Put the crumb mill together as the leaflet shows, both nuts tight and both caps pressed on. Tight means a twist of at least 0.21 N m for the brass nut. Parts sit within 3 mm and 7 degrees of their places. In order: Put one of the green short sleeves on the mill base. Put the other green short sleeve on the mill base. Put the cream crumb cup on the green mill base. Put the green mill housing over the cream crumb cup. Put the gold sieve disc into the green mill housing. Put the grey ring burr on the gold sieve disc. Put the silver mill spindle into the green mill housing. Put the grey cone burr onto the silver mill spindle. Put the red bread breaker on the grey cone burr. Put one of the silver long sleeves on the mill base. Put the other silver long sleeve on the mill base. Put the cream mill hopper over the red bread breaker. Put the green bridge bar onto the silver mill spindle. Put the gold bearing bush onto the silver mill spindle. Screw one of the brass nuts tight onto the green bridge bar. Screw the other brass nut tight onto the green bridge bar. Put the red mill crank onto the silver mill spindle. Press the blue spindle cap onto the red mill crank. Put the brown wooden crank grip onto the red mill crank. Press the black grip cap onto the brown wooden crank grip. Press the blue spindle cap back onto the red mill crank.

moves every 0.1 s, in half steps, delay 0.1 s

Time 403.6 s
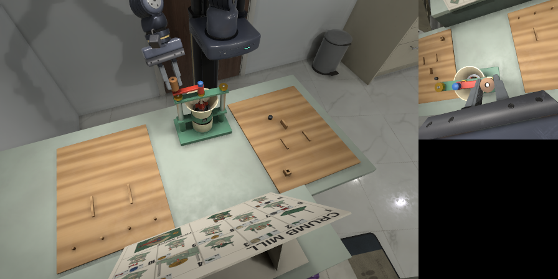C555 R476629386524589462410505456025e495537475

R500512500
R501508502
R503506503
hold
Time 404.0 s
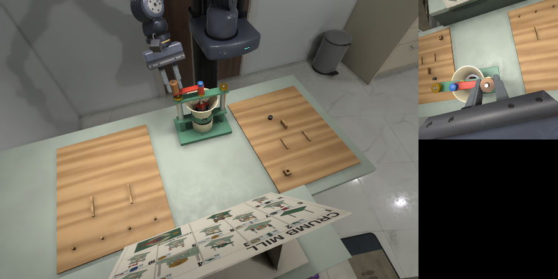C555 R476631386524589462410505456025e495538474

hold
hold
R501500502500500500519
hold
hold
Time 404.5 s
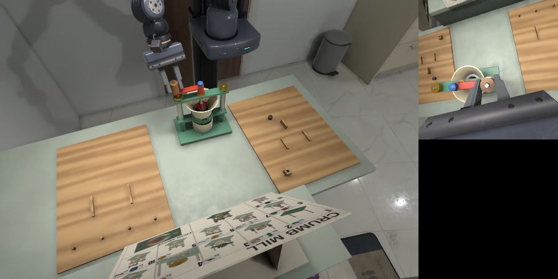C555 R476631386524589462410505456032e495538474

hold
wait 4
R498496501
R498490504
R497480508
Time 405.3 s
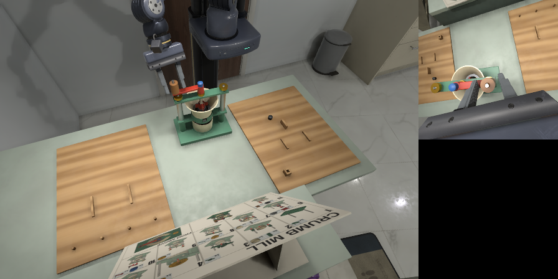C555 R476631386524589462410505456044e495538474

R496472511
R496464514500498500500
R500460516498496501500
R511464522501488504500
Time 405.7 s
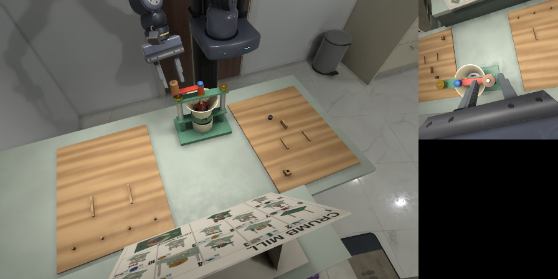C555 R475626388524589462411505455044e496536477

R524468527502480506500
R536472530501474507500
R543476531501470510500
R555486529504468510500
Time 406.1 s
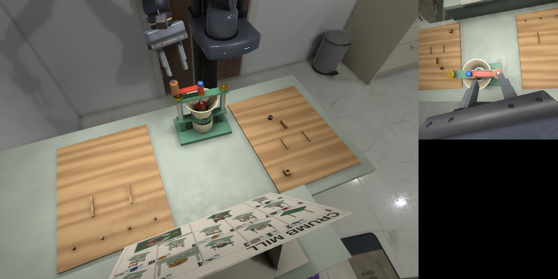C555 R479618393525590466417502444044e500532483

R561498524504468510503
R565508517502468509500
R567512513502470509495
R568516515504470510500
